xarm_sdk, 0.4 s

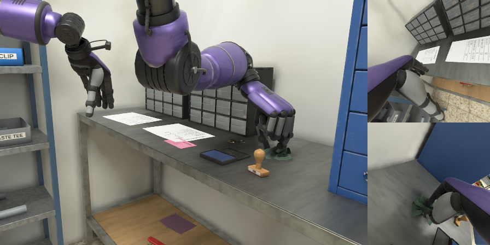R 646 -708 905, 1 0 -100, -58 -82 -1, 0, tips 27 66 216, 28 102 217, 12 77 114, -18 74 102, -38 72 92. L 764 -25 1007, 0 0 -100, -100 0 0, 168, tips 26 19 216, 37 -182 218, 7 -183 219, -22 -184 213, -49 -181 180. Camera -349 -502 1207, 97 11 -22, 11 -99 1
right.set_servo_cartesian([646.4, -708.4, 904.9, -179.5, -0.5, -35.2])
right.set_gripper_position(0)
right.move_thumb(27.2, 65.6, 216.2)
right.move_index(28.2, 102.3, 217.5)
right.move_middle(11.6, 76.9, 114.1)
right.move_ring(-17.6, 73.6, 101.6)
right.move_little(-37.8, 71.6, 92.0)
left.set_servo_cartesian([764.0, -24.7, 1007.5, 180.0, -0.1, -90.0])
left.set_gripper_position(850)
left.move_thumb(26.4, 18.6, 216.2)
left.move_index(36.8, -182.5, 218.3)
left.move_middle(7.0, -183.1, 219.2)
left.move_ring(-21.9, -183.9, 212.8)
left.move_little(-49.0, -180.9, 180.0)

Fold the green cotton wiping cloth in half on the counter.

right.set_servo_cartesian([645.3, -708.0, 899.9, -179.3, -0.1, -35.2])
right.move_thumb(27.1, 71.7, 214.6)
right.move_index(28.3, 97.7, 216.5)
right.move_middle(11.6, 78.1, 111.9)
right.move_ring(-17.6, 74.9, 98.6)
right.move_little(-37.9, 72.6, 90.7)
left.set_servo_cartesian([764.4, -25.1, 1007.2, 180.0, 0.0, -90.0])
